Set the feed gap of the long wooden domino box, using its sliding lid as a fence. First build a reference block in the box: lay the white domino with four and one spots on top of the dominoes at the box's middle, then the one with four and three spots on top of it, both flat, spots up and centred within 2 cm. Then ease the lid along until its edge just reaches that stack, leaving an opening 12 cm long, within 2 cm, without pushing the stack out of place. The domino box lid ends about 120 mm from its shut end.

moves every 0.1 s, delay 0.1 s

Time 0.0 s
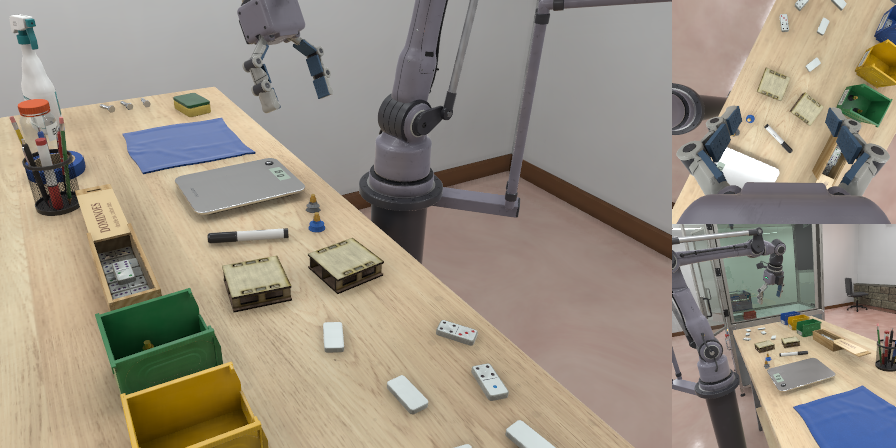C530 R488568448532588466442490420106

hold
R502502497
R506505493499500500494
R513511485497499503500
R521518476493497506495
R528523469488494512500
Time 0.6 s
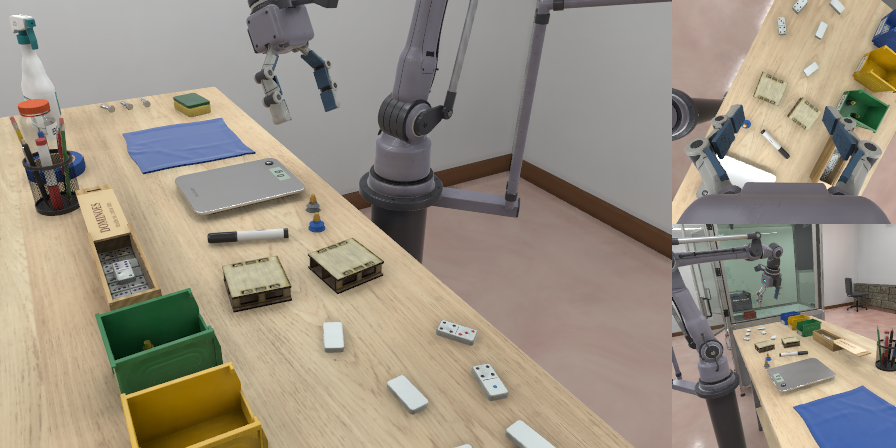C530 R493573442529588462444483419095

R532525465484492519496
R534527464485491525500
R533527465489492527500
R532524466493493528495
R531522466497493528500
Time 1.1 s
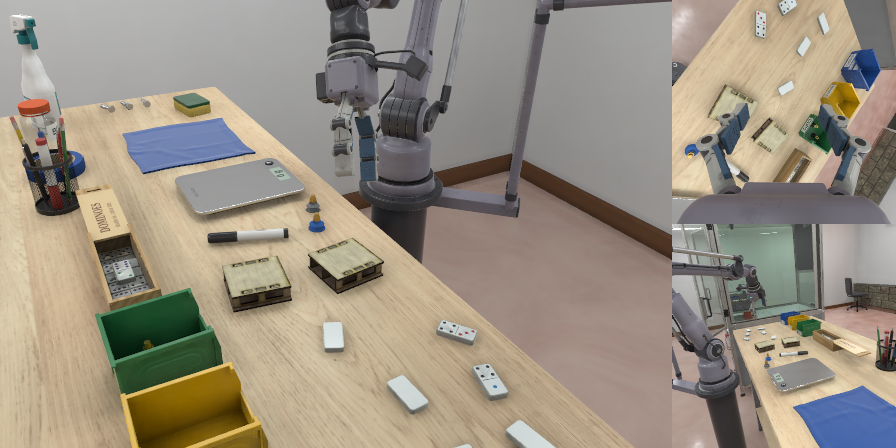C530 R510587423498584446472448419085

R531521466501493527495
R532522464506494528500
R533523463511494528496
R531523464514494525500
R529522466517495521496
